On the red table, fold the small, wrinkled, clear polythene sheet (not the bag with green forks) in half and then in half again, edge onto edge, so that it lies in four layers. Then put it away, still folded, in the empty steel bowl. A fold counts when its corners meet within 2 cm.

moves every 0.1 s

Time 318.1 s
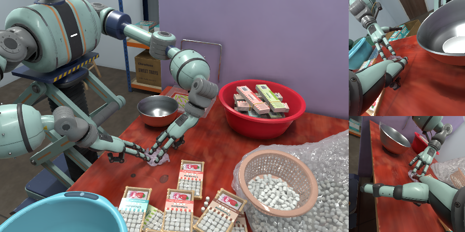C534 R455643395498600495592503539070t609506579i527643597m505540564r482645597e356586358 L505646419514599499588488546000t555397575i527353593m505459564r482354597e486584500

R491500495
R490501494
R487502491
R484504489
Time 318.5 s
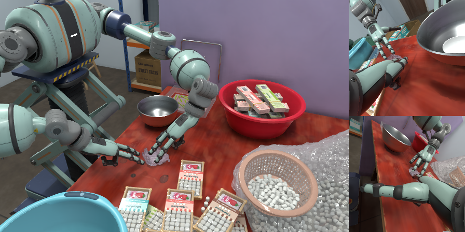C534 R451644392499600495592503539070t609506579i527643597m505540564r482645597e351582358 L505646419514599499588488546000t555397575i527353593m505459564r482354597e486584500

R483504488
R483505488
R483505487
R484505488
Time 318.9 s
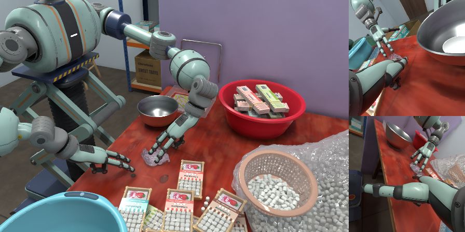C534 R443646386499600495592503539070t609506579i527643597m505540564r482645597e345573359 L505646419514599499588488546000t555397575i527353593m505459564r482354597e486584500

R490502493
hold
R498500500
R499500500
hold
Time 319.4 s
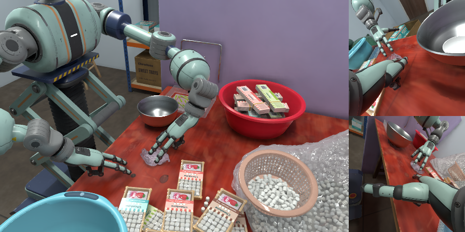C534 R442646385499600495592503539070t609506579i527643597m505540564r482645597e343570359 L505646419514599499588488546000t555397575i527353593m505459564r482354597e486584500

R502500501500498500500 L498499503
R505501503500496500500 L498497502
R507501503500495500500 L498495502
R506501503500495500500 L498495503501499498500
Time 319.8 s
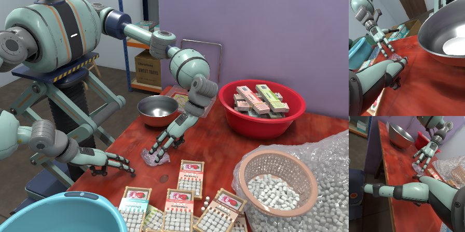C534 R444647386499600495590503544070t609506579i527643597m505540564r482645597e345574359 L506645419515599500588486546000t555397575i527355596m505459564r482355597e487583500

R506500503500495500500 L498496506501496498500
R506500504500496500500 L498497508501494498500
R507501504499496500500 L498499506
R506501503499496500500 L498502503
